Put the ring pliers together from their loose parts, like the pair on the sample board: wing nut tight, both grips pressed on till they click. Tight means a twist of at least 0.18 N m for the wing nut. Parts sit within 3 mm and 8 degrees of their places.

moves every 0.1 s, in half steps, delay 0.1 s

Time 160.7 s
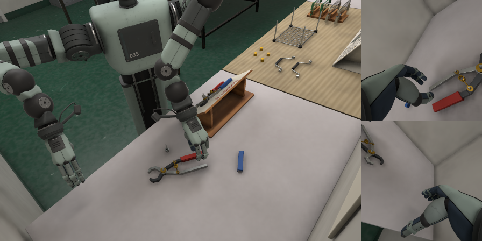C544 R408644354500600500548500412081t513490603i518589604m503589605r489590602e339583408 L498656370503600494444506583030t513482604i520440605m505440606r492466555e511560427

L597502501499434498500
L594508500499436496500t500501500
L590514501499440496500
L582518502499446498500e492540482
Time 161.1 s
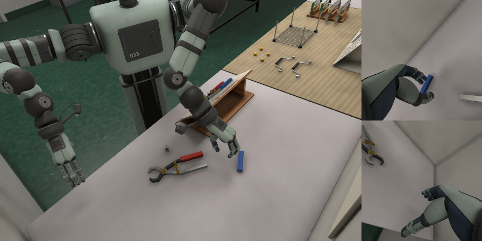C544 R409644354500600500548500412081t513490603i518589604m503589605r489590602e339583408 L519657370506600496412507547031t513482604i520439605m506439606r492466555e512565425

L553524502499464498500e486536483
L520524502500486500500
L503516503
hold
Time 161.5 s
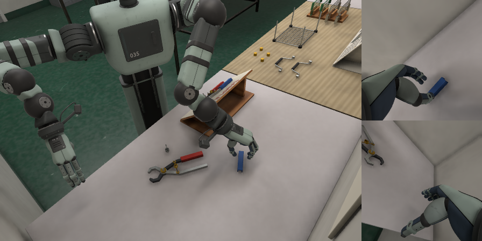C544 R409644354500600500548500412081t513490603i518589604m503589605r489590602e339583409 L531662369507600498403508521032t513483604i520439605m506439606r492466555e511572422

L501500504499500498500
hold
hold
L496510501501498504500
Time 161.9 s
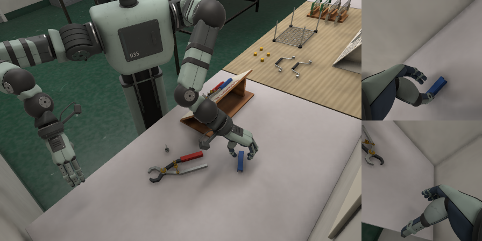C544 R409644354500600500548500412081t513490603i518589604m503589605r489590602e339583409 L531663370508600498403508521032t513483604i520439605m506439606r492466555e511572422

L492520500500496508500
L494522500
L499516503
L501508502
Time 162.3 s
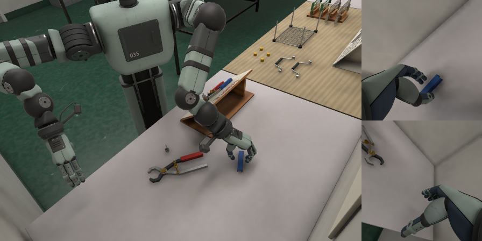C544 R409644354500600500548500412081t513490603i518589604m503589605r489590602e339583409 L529666369505600499402505519032t513483604i520439605m506439606r492466555e511575421

L501502502
hold
Lt500499500i500502500m500503500
Lt500495500i500506500m500506500
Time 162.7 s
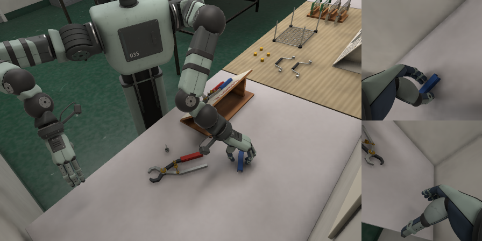C544 R409644354500600500548500412081t513490603i518589604m503589605r489590602e339583409 L529667369505600499402505519032t513483604i520439605m506439606r492466555e511576421

hold
Lt500496500i500506500m500506500
Lt500496500i500506500m500506500
Li500506500m500506500
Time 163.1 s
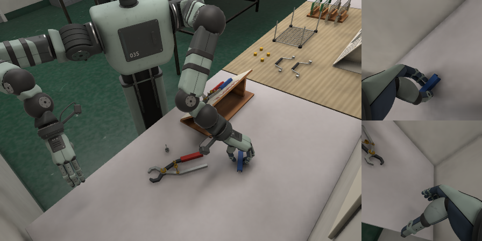C544 R409644354500600500548500412081t513490603i518589604m503589605r489590602e339583409 L529667369505600499402505519020t513478604i520446606m506446606r492466555e511576421

Lt500496500i500506499m500506499
Lt500496500
Lt500494499i499503499
Lt501483494i498507497m499507496r500500498
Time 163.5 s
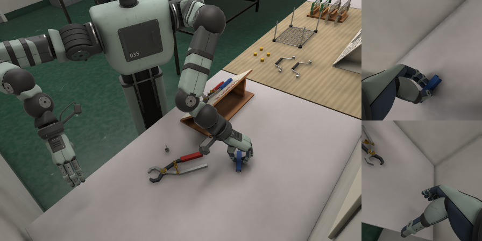C544 R409644354500600500548500412081t513490603i518589604m503589605r489590602e339583409 L529667369505600499402505519013t513477605i521451605m506451606r492466555e511576421

Lt503473488i497512495m498512493
Lt503472488i497514495m498513493r500500497
L501498504t503473488i497515494m499514493
L501492504r500500498
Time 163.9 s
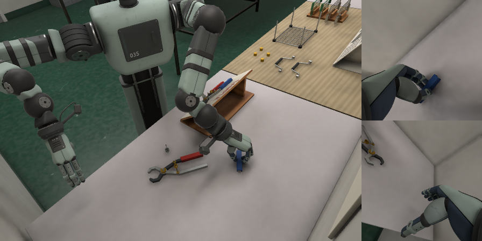C544 R409644354500600500548500412081t513490603i518589604m503589605r489590602e339583409 L529667369505600499402505519010t513474604i519450605m503451605r492466553e511576421

L501482504r500500498
L501468502t502473488r500500498
L501458502
L501460504t501473488i499516493r500499498
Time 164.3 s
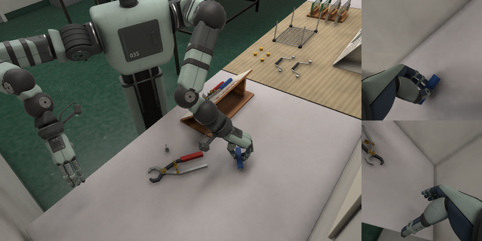C544 R409644354500600500548500412081t513490603i518589604m503589605r489590602e339583409 L529663369505600499402505519010t514474604i518450605m502453604r492466550e511573422

L501472504
L501486502
Lt501473488r500499498
L501498502
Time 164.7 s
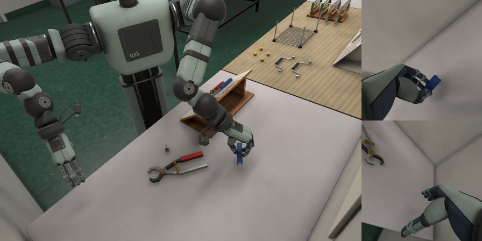C544 R409644354500600500548500412081t513490603i518589604m503589605r489590602e339583409 L529658369505600499402505519010t512475604i521452605m502452605r492465548e511569423

hold
L499498504
L490496503500508500500
L479496500500520500500
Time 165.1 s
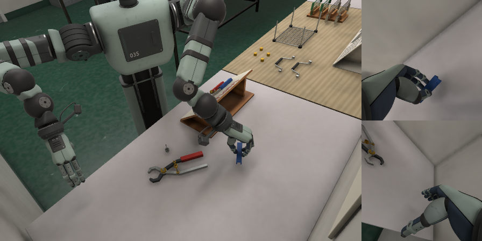C544 R409644354500600500548500412081t513490603i518589604m503589605r489590602e339583409 L529658369505600499402505520010t511475604i521452605m502452605r492464547e511569423

L461494497500538500500
L444492494499552498500
L435492493499560498500
L433494494500562500500
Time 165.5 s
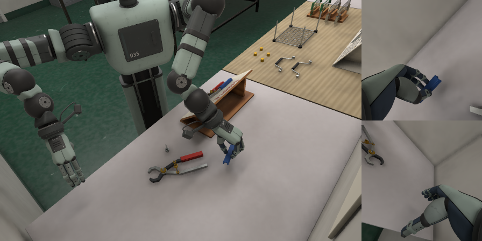C544 R409644354500600500548500412081t513490603i518589604m503589605r489590602e339583409 L519656368505600497413506549010t511475604i521452605m502452605r492464547e511564425

L436498495500562500500
L435504493498562501500
L435508493498560501500
L436512495498558501500
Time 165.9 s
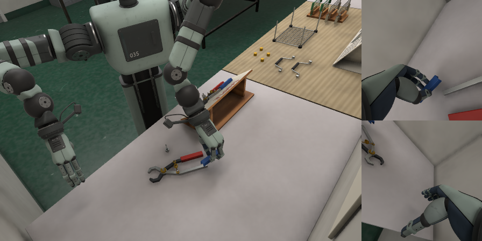C544 R409644354500600500548500412081t513490603i518589604m503589605r489590602e339583408 L504657365504600494444507583010t511475604i521452605m502452605r492464547e511559427

L446518496498550501500
L460524498499538503500
L479528498501522502500
L494524502i495515493m502514493r500499500
